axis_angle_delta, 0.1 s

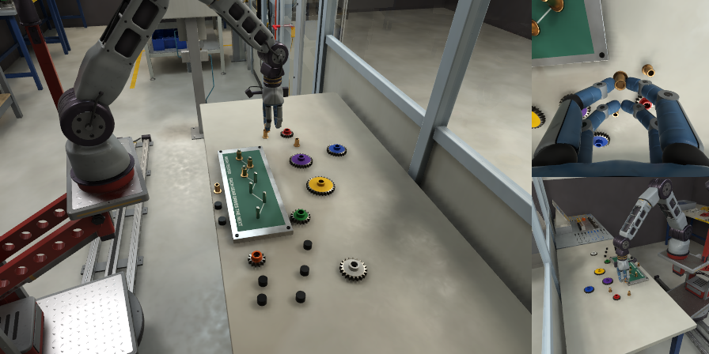R 835 40 937, 0 0 -100, 27 96 0, 12, tips 18 -13 147, 18 14 146, -18 8 144, -18 -8 144. Base. Camera 358 -970 1548, 33 73 -60, 91 -41 0

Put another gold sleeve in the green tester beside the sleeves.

position: -2.7 -4.4 0.0; rotation: -0.41 0.18 0.89 1.1; gripper: 0.0; thumb: 0.0 0.7 -0.3; index: 0.0 -1.0 -0.4; middle: 0.0 -0.2 -0.1; ring: 0.0 0.3 -0.1
base: 0.0 0.0 0.0
